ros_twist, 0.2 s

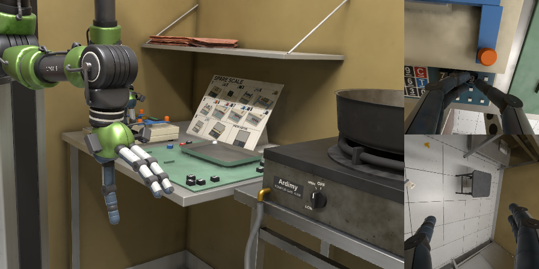R 335 -397 148, 48 -34 -81, 66 -47 59, 126, tips 0 -75 146, 12 74 147, -12 74 147. L 63 558 68, -3 3 -100, 71 -70 -4, 9, tips 0 14 145, 12 -11 147, -12 -12 147. Base. Camera 498 -1076 423, -8 97 -21, 99 9 5

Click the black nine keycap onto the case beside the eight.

right_twist: {linear: {x: 0.000, y: 0.000, z: 0.000}, angular: {x: 0.00, y: 0.00, z: 0.00}}
right_gripper: {position: 0.126}
right_thumb: {thumb_x: 0.000, thumb_y: 0.000, thumb_z: 0.000}
right_index: {index_x: 0.000, index_y: 0.000, index_z: 0.000}
right_middle: {middle_x: 0.000, middle_y: 0.000, middle_z: 0.000}
left_twist: {linear: {x: -0.005, y: 0.001, z: -0.009}, angular: {x: 0.00, y: 0.00, z: 0.00}}
left_gripper: {position: 0.007}
left_thumb: {thumb_x: 0.000, thumb_y: 0.007, thumb_z: -0.003}
left_index: {index_x: 0.000, index_y: 0.000, index_z: 0.000}
left_middle: {middle_x: 0.000, middle_y: 0.000, middle_z: 0.000}
cmd_vel: {linear: {x: 0.000, y: 0.000}, angular: {z: 0.00}}
